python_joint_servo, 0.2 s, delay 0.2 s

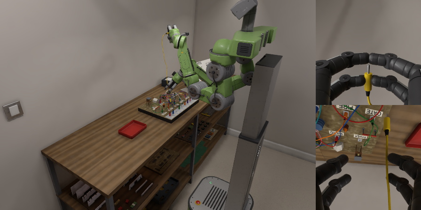R joints -27 -23 69 82 30 -115 -40, 529 -15 253, 56 12 -82, -20 98 0, 60, tips 18 -38 146, 18 38 146, -18 38 147, -18 -38 146. L joints -15 -12 90 76 55 -74 16, 552 -58 659, 70 -71 9, -7 -18 -98, 0, tips 18 6 130, 18 -5 130, -18 -11 128, -18 12 129. Torso joints 819. Base. Camera -293 1296 921, 51 -72 -47, -82 -58 0
right.servo_j([-0.468, -0.402, 1.209, 1.430, 0.516, -2.013, -0.696])
right.gripper.move(0.060)
right.move_thumb(0.018, -0.038, 0.146)
right.move_index(0.018, 0.038, 0.146)
right.move_middle(-0.018, 0.038, 0.147)
right.move_ring(-0.018, -0.038, 0.146)
left.servo_j([-0.257, -0.213, 1.575, 1.323, 0.966, -1.292, 0.281])
left.gripper.move(0.000)
left.move_thumb(0.018, 0.006, 0.130)
left.move_index(0.018, -0.005, 0.130)
left.move_middle(-0.018, -0.011, 0.128)
left.move_ring(-0.018, 0.012, 0.129)
torso.move(0.819)
base.move(0.000, 0.000, 0.000)

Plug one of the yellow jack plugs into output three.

right.servo_j([-0.467, -0.403, 1.209, 1.431, 0.517, -2.013, -0.697])
right.move_thumb(0.018, -0.038, 0.147)
left.servo_j([-0.256, -0.214, 1.572, 1.324, 0.968, -1.289, 0.276])
left.move_thumb(0.018, -0.001, 0.125)
left.move_index(0.018, 0.006, 0.123)
left.move_middle(-0.018, -0.004, 0.125)
left.move_ring(-0.018, 0.003, 0.124)
